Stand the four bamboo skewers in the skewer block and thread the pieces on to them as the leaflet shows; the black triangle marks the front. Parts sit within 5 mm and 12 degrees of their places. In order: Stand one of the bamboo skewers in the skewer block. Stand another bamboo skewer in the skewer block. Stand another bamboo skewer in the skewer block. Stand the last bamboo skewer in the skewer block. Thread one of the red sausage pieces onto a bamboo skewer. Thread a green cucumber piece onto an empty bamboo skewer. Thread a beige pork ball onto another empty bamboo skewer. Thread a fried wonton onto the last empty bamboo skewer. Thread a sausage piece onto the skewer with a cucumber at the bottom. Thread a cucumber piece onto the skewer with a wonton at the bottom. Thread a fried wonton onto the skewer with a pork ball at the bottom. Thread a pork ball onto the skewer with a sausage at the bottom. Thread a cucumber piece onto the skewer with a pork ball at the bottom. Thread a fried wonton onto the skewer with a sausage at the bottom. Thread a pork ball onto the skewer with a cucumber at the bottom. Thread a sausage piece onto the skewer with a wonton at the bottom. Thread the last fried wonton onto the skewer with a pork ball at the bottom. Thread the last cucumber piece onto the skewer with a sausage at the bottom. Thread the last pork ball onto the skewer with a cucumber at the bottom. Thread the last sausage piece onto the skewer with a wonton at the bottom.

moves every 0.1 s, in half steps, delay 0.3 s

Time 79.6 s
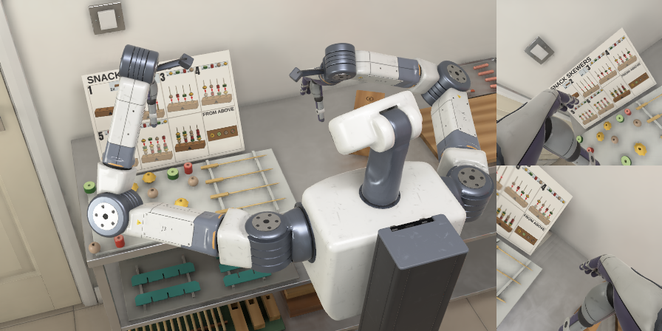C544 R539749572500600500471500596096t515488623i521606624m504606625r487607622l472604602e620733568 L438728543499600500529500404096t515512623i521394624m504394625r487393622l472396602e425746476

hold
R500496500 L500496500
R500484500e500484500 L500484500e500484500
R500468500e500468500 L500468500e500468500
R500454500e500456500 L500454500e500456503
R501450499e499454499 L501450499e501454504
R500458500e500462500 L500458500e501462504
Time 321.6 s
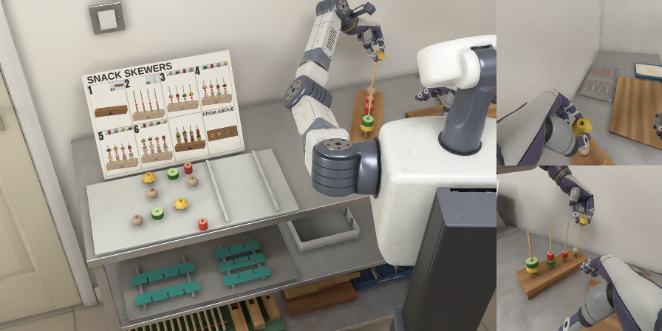C544 R624774594452588498470486594096t515488623i521606624m504606625r487607622l472604602e723731525 L593758642541587472443500418013t515472624i515432625m507456567r490458559l478459553e534738561

hold
L500500500
hold
hold
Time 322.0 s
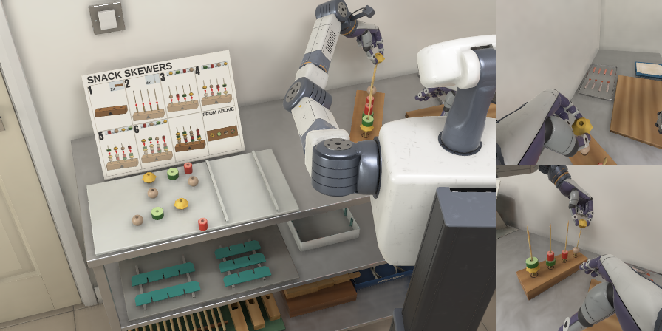C544 R624774594452588498470486594096t515488623i521606624m504606625r487607622l472604602e723731525 L593760642541587472443500418013t515472624i515432625m507456567r490458559l478459553e534739561

L500506500
L500512500
L500522500
L500528500
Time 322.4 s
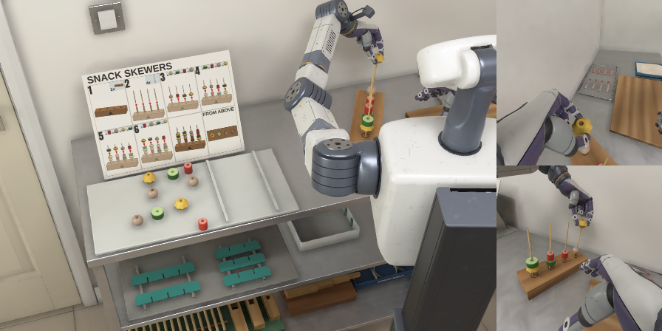C544 R624774594452588498470486594096t515488623i521606624m504606625r487607622l472604602e723731525 L593761642541587472443500418013t515472624i515432625m507456567r490458559l478459553e534739561

L497534500
L497536500
L497542500
L497542500
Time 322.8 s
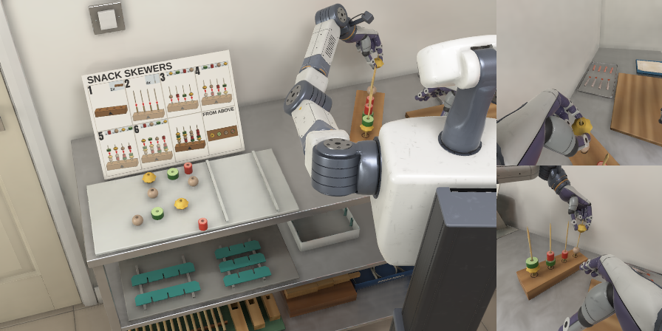C544 R624774594452588498470486594096t515488623i521606624m504606625r487607622l472604602e723731525 L592766642541587472443500418013t515472624i515432625m507456567r490458559l478459553e534741560

L496542501
L496540501
L497536500
L499534499
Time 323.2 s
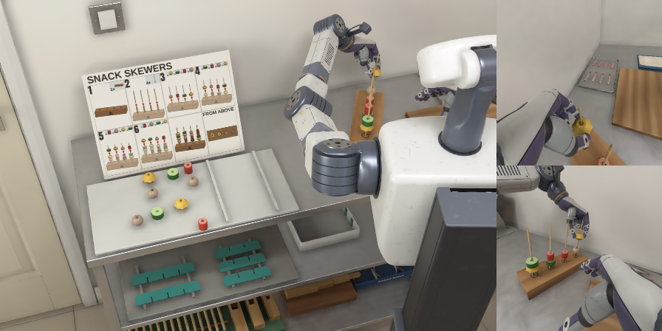C544 R624774594452588498470486594096t515488623i521606624m504606625r487607622l472604602e723731525 L592775642541587472443500418013t515472624i515432625m507456567r490458559l478459553e534745559

L500524500
L500516500
hold
L500502500
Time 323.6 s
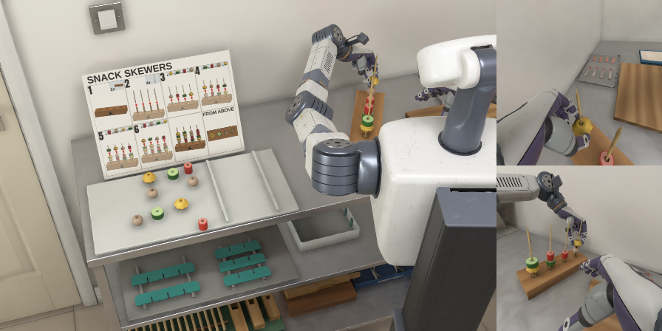C544 R624774594452588498470486594096t515488623i521606624m504606625r487607622l472604602e723731525 L591782642541587472443500418013t515472624i515432625m507456567r490458559l478459553e535748558

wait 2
Lt500498499i500503499
Lt500499500i500501500
Lt500502500i500498500
Lt500504500i500495500
Lt500509500i500492500m500500502r500500502l500500501
Li500494500m500500504r500500503l500500502
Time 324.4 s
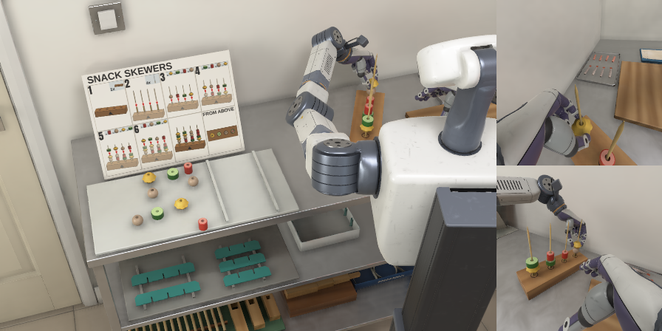C544 R624774594452588498470486594096t515488623i521606624m504606625r487607622l472604602e723731525 L591784642541587472443500418014t515473624i515432625m507456567r490458559l478459553e535748558

Lt500505500i500498500m500500505r499500503
Lm500500505l500500502
L497500503r500500502
L490500507r500500502l500500502
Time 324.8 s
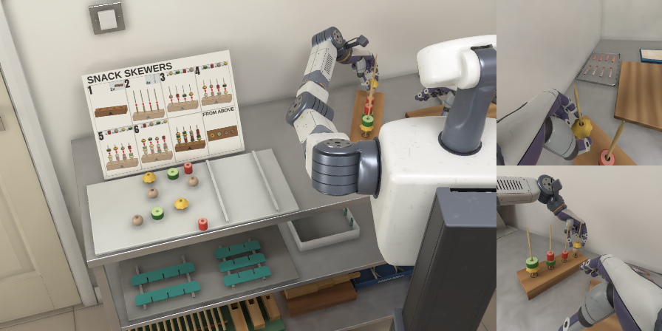C544 R624774594452588498470486594096t515488623i521606624m504606625r487607622l472604602e723731525 L591784642541587472443500418024t515480624i515425625m507456569r490458561l478460554e535748558

L482496513m500500501r500500502
L473496516l500500502
L468494516r500501501
L462490510r500501501
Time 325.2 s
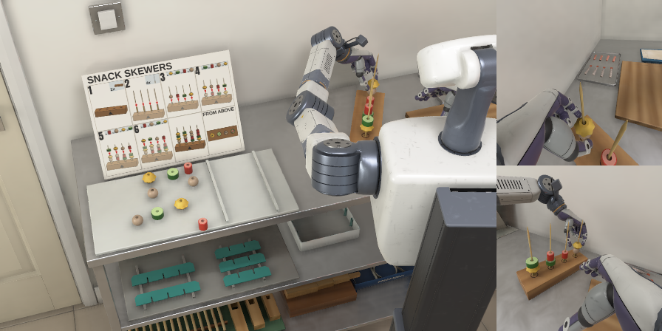C544 R624774594452588498470486594096t515488623i521606624m504606625r487607622l472604602e723731525 L590784643541587472443500418026t515481624i515425625m507456573r490458563l478460557e536747559

L459486505l501501501
L460484501r500501501
L469484498
L477490495
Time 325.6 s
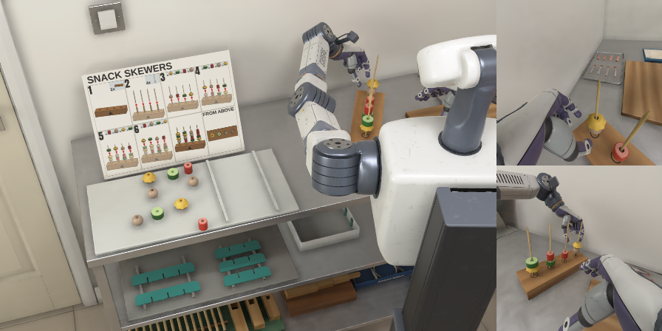C544 R624774594452588498470486594096t515488623i521606624m504606625r487607622l472604602e723731525 L584782646541587472443500418026t515482624i515425625m507456574r490459565l478460558e536742560

L487494496
hold
hold
hold
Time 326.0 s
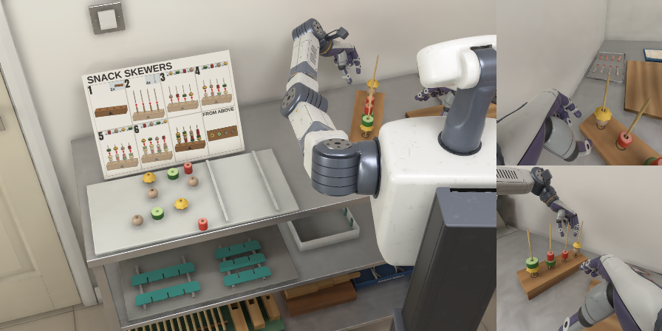C544 R624774594452588498470486594096t515488623i521606624m504606625r487607622l472604602e723731525 L577779645541587472443500418026t515482624i515425625m507456574r490460566l479461559e531742560

L494498497t500499500e484504496
L484496493500498500500
L473494490500496500500
L464492488500496500500
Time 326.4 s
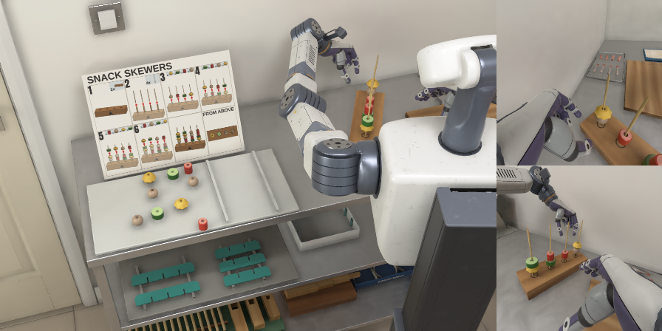C544 R624774594452588498470486594096t515488623i521606624m504606625r487607622l472604602e723731525 L576779645541587472443500418026t515482624i515425625m507456574r490460566l479461559e530743559

L455492484500494500500
L449488481501494499500
L439490474499492499500
L430490468499490499500
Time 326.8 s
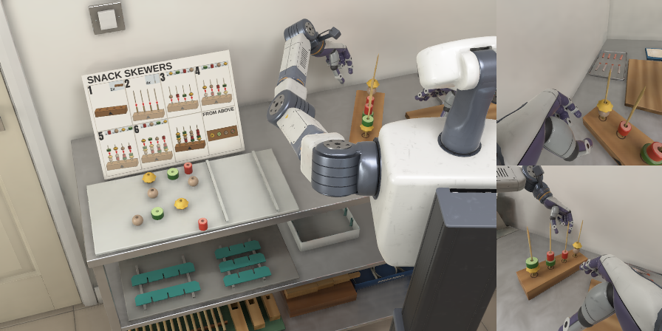C544 R624774594452588498470486594096t515488623i521606624m504606625r487607622l472604602e723732525 L570777643541587473446500416025t515481624i515425625m507456574r490460566l479461559e523746557

L427490460500488500500
L427490454500488500500
L429492447499488499500
L431492441499488499500
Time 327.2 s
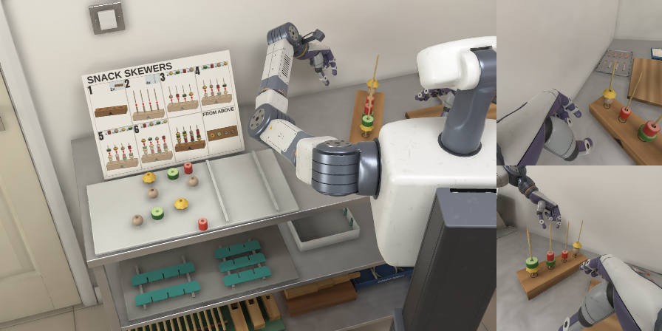C544 R624774594452588498470486594096t515488623i521606624m504606625r487607622l472604602e723732525 L556775637543587477452501412025t515481624i515425625m507456574r490460566l479461559e511752551

L434494436500486500500e426514427
L438494431500486500500
L440494427499486499500
L442494427499486499500
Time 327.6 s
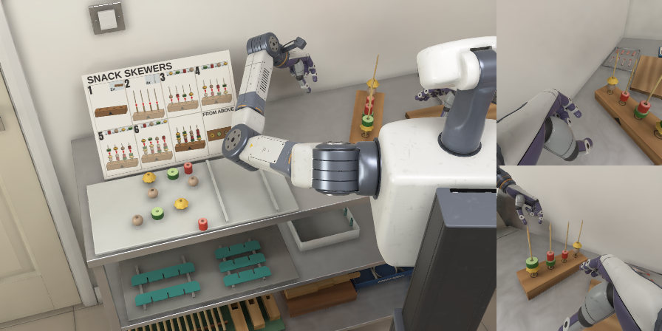C544 R624774594452588498470486594096t515488623i521606624m504606625r487607622l472604602e723732525 L541773625546587481461501408025t515481624i515425625m507456574r490460566l479461559e495757538

L443496430499484499500
L441498429499484499500
L441498429499484499500
L441498429500484500500
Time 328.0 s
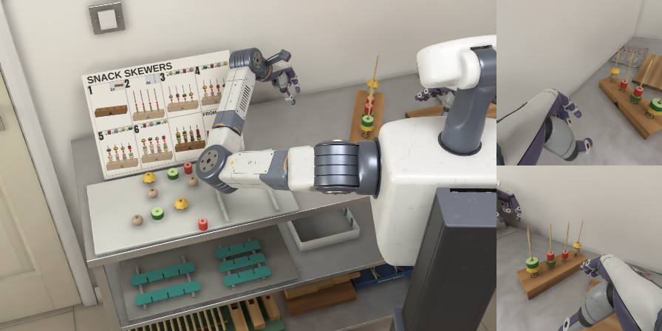C544 R624774594452588498470486594096t515488623i521606624m504606625r487607622l472604602e723731525 L528772610548587487472501404025t515481624i515425625m507456574r490460566l479461559e480759521

L440498430499484501500
L438498434497484500500e465462410
L433500440499484499500e486494417
L429506444500482500500
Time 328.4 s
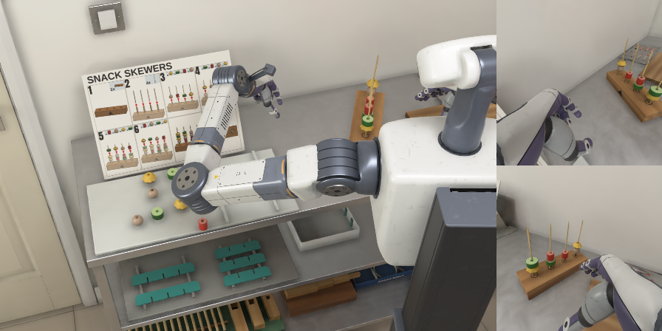C544 R624774594452588498470486594096t515488623i521606624m504606625r487607622l472604602e723731525 L515771594549587493484501401025t515481624i515425625m507456574r490460566l479461559e468754500

L423508447500480500500
L423506447497480500500
L423506450497478500500
L423510450499476501500
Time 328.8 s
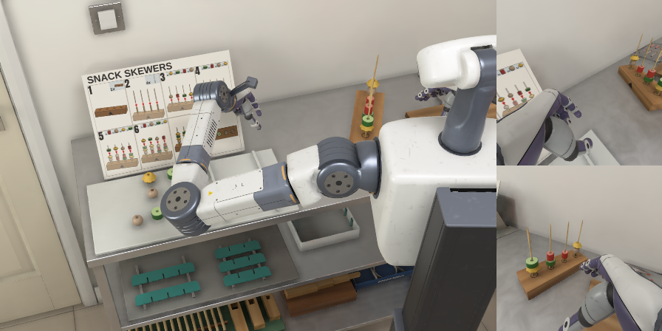C544 R624774594452588498470486594096t515488623i521606624m504606625r487607622l472604602e723731525 L501771582550587500498501400025t515481624i515425625m507456574r490460566l479461559e463750481

L422512449500476500500
L424512446499478499500
L426512447497480500500
L427510449497480500500
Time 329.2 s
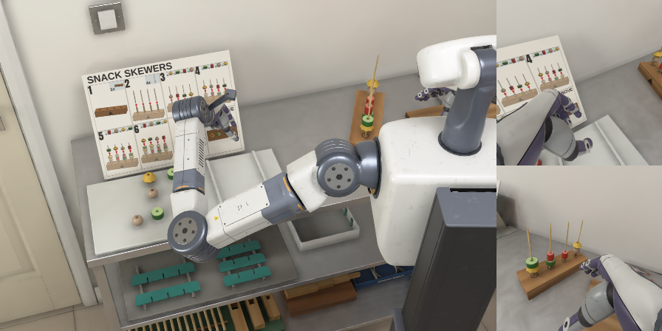C544 R624774594452588498470486594096t515488623i521606624m504606625r487607622l472604602e723731525 L484772571549587508514501401025t515481624i515425625m507456574r490460566l479461559e468758467

L427510446500480500500
L429512442500482500500
L428514439499482501500
L428514439499482501500
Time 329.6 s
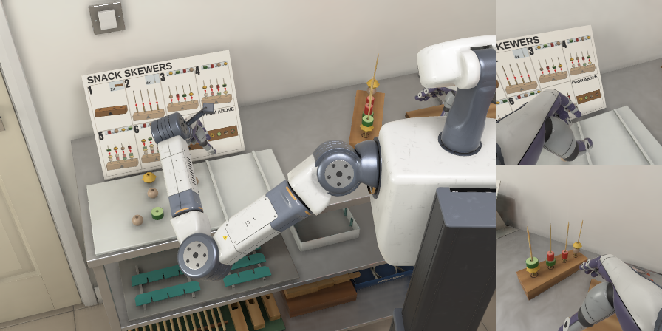C544 R624774594452588498470486594096t515488623i521606624m504606625r487607622l472604602e723731525 L468774560548587515530500405025t515481624i515425625m507456574r490460566l479461559e474764458

L428516439500484500500
L427518440499484499500
L428520439499484499500
L433520440499486501500
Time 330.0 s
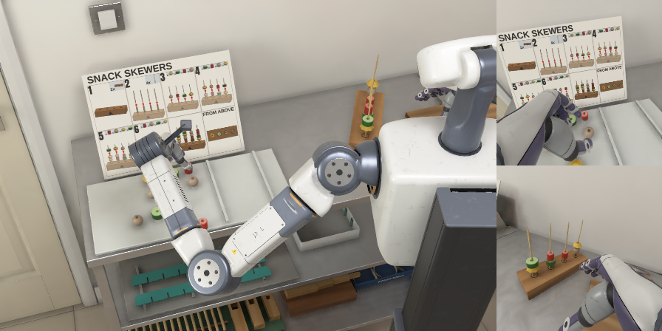C544 R624774594452588498470486594096t515488623i521606624m504606625r487607622l472604602e723731525 L452777547545587522543501410025t515481624i515425625m507456574r490460566l479461559e479767450

L434522441499486501500
L436524446500488500500
L441530451500490500500
L444536457499490501500
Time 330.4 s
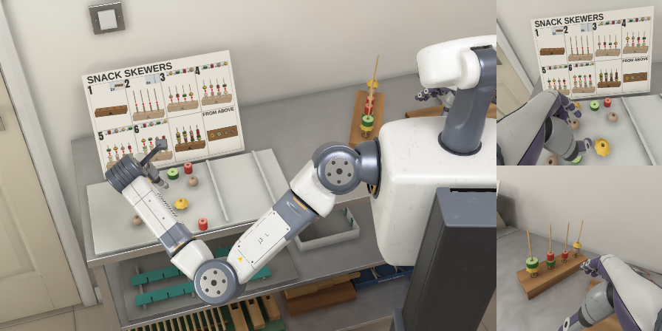C544 R624774594452588498470486594096t515488623i521606624m504606625r487607622l472604602e723731525 L437781534543587526553500415025t515481624i515425625m507456574r490460566l479461559e482768446

L451540464
L461540474500496500500
L473538482
L481532488
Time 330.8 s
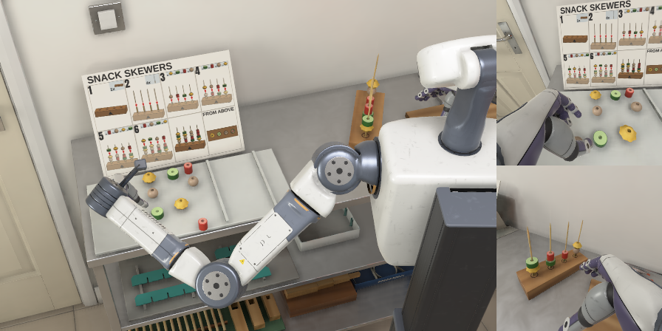C544 R624774594452588498470486594096t515488623i521606624m504606625r487607622l472604602e723731525 L423789523541587529559500419025t515481624i515425625m507456574r490460566l479461559e482768445

L489524492
L494518494e501498496
L499512499
L500504500
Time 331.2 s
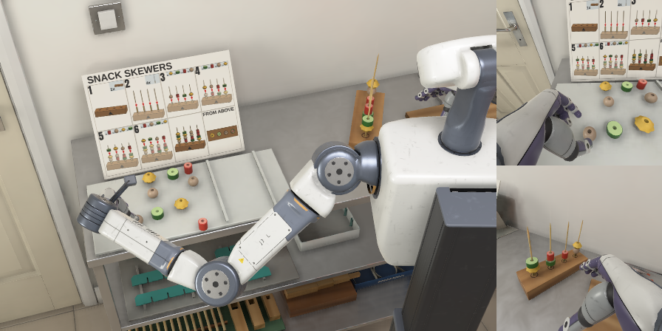C544 R624774594452588498470486594096t515488623i521606624m504606625r487607622l472604602e723731525 L419796520541586530560500420025t515481624i515425625m507456574r490460566l479461559e482769446

hold
hold
L501504501
L504508501
L506512503
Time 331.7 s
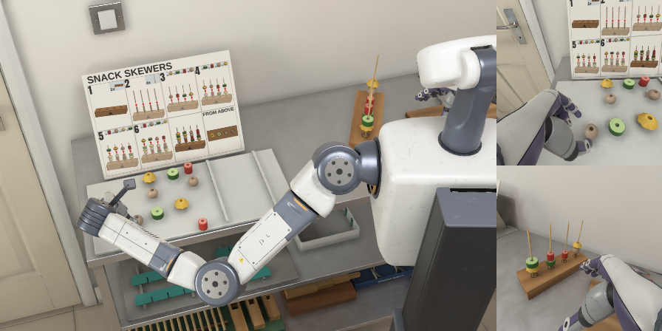C544 R624774594452588498470486594096t515488623i521606624m504606625r487607622l472604602e723731525 L418798519540586530560500420025t515481624i515425625m507456574r490460566l479461559e482768446

L509514506
L510518507
L509520506
L507520507
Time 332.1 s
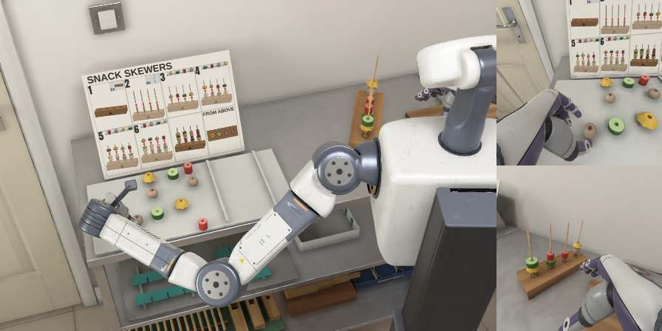C544 R624774594452588498470486594096t515488623i521606624m504606625r487607622l472604602e723731525 L419799520540587530560500420025t515481624i515425625m507456574r490460566l479461559e483769446

L507518507
L507514504
L504508501
L503504500
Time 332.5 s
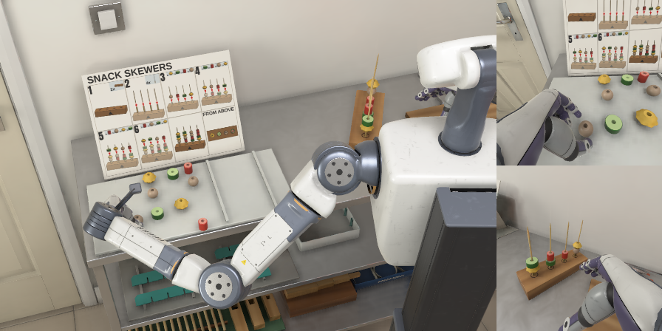C544 R624774594452588498470486594096t515488623i521606624m504606625r487607622l472604602e723731525 L421803521540586530560500420025t515481624i515425625m507456574r490460566l479461559e484771446

hold
hold
hold
Lt500495500i500505500
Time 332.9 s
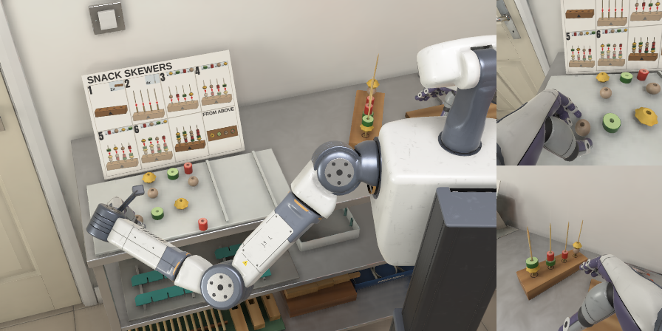C544 R624774594452588498470486594096t515488623i521606624m504606625r487607622l472604602e723731525 L422805522540587530560500420025t515481624i515425625m507456574r490460566l479461559e485772446

hold
Lt500495500i500505500
Lt500496500i500505500
Lt500496500i500505500
Lt500496500i500505500
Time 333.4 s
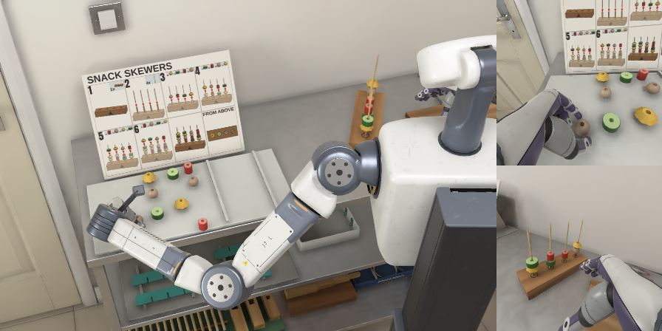C544 R624774594452588498470486594096t515488623i521606624m504606625r487607622l472604602e723731525 L422805522540587530560500420019t515477624i515429625m507456574r490460566l479461559e485772446

Lt500496500i500505500
Lt499500500i500501500
Lt500496499i500505499m500500499r500500499
Lt500494498i500506498m500500497r500500497l500500497
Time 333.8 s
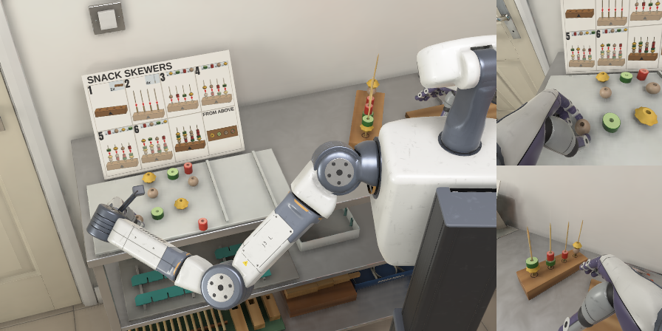C544 R624774594452588498470486594096t515488623i521606624m504606625r487607622l472604602e723731525 L422805522540587530560500420013t515473625i515434626m507456574r490460566l479461559e485772446

Lt501492498i501507498
Lm500500497r500500497
Lm500500497r500500497l500500498
Lt500494499m500500497l500499498
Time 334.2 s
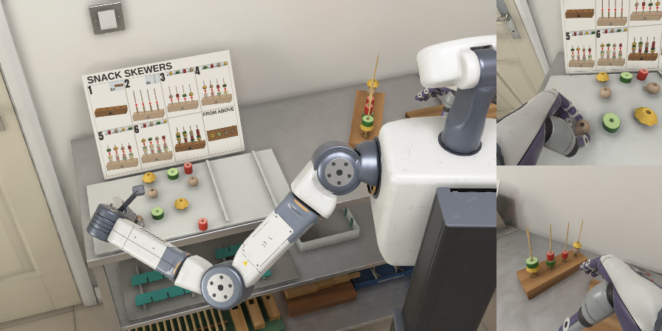C544 R624774594452588498470486594096t515488623i521606624m504606625r487607622l472604602e723731525 L422805522540587530560500420011t515472624i515435625m507456572r490460564l479461558e485772446

Lm500500497r500499498
L500496500
L499486501
L500472500m500500499r500499499l500500499
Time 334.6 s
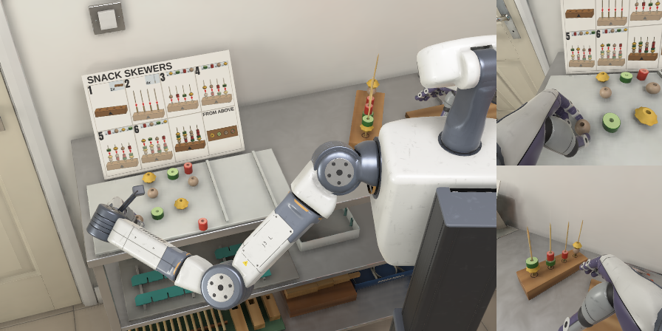C544 R624774594452588498470486594096t515488623i521606624m504606625r487607622l472604602e723731525 L422805522540587530560500420011t515472624i516436625m507456569r490460561l478460555e485772446

L503460500
L507454504
L513454515
L526454531500504500500
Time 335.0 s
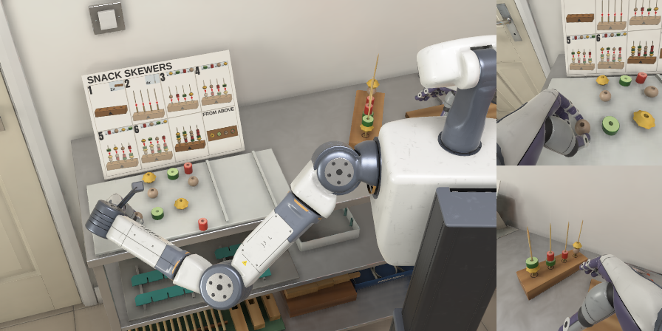C544 R624774594452588498470486594096t515488623i521606624m504606625r487607622l472604602e723731525 L422801522540587530560500420011t515472624i516436625m507456567r490459560l478459554e485771446

L543454550500506500500
L557460567500508500500
L563464578500508500500
L566468578500510500500
